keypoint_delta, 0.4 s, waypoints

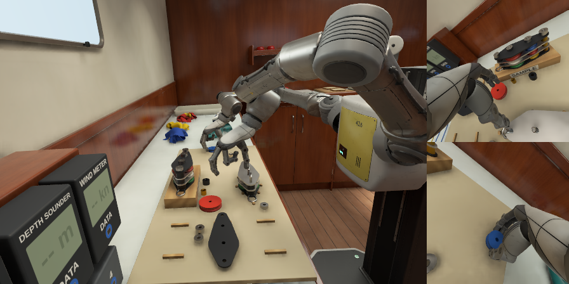R -30 420 1157, 0 100 -1, -100 0 1, 41, tips 14 21 134, 26 78 135, 7 79 135, -11 43 71. L 36 331 720, -1 100 4, 95 0 30, 85, tips 10 1 134, 26 -101 135, 7 -101 135, -11 -43 70. Base. Camera 1269, -2 32 95, 100 6 0

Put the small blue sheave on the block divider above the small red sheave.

R511480474482501501516501501t501521496i499489498m500488497r500500496 L451492457486500517518500470t500499500i500500500m500500500r500500502 B500500500
